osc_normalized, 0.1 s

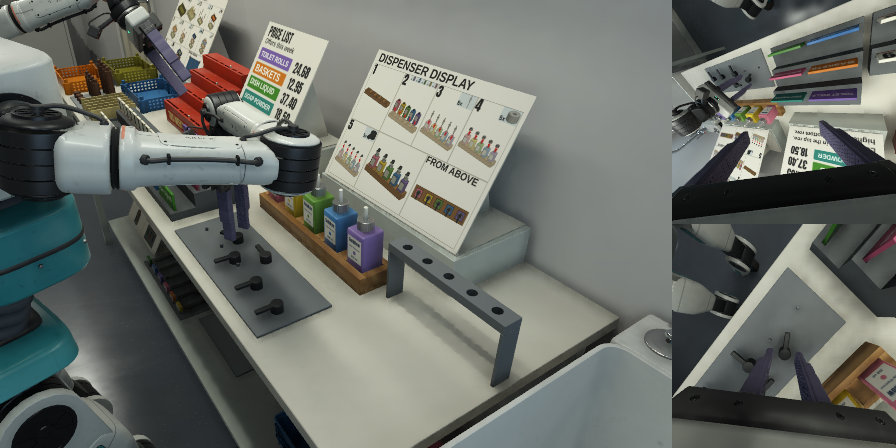R 428 -112 860, 0 1 -100, 96 27 0, 40. L 540 174 1090, 21 -60 -77, 41 77 -48, 128. Base. Camera -177 -895 1445, 66 55 -51, 64 -77 0

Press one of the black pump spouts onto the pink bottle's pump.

[0.003, -0.002, -0.016, 0.000, 0.000, 0.000, 0.42, 0.000, 0.000, 0.000, 0.000, 0.000, 0.000, -1.00, 0.000, 0.000, 0.000]
